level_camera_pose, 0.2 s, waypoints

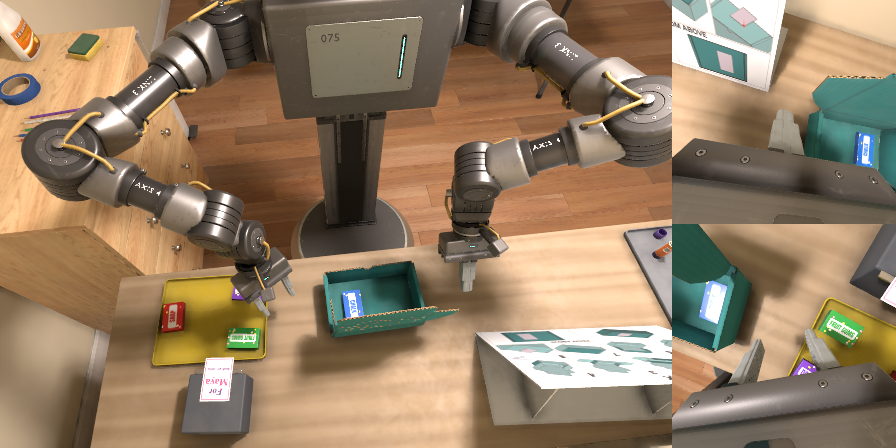R -153 827 279, 20 95 -23, -76 0 -65, 58. L 252 794 299, 6 82 -56, -99 0 -12, 0. Base. Camera 1775, -3 87 49, 100 3 0
R462707320520595477424500435058 L563699325506582444401500488000 B500500500

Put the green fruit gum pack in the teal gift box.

R454709314526595484447500415058 L563699325507582444401500488000
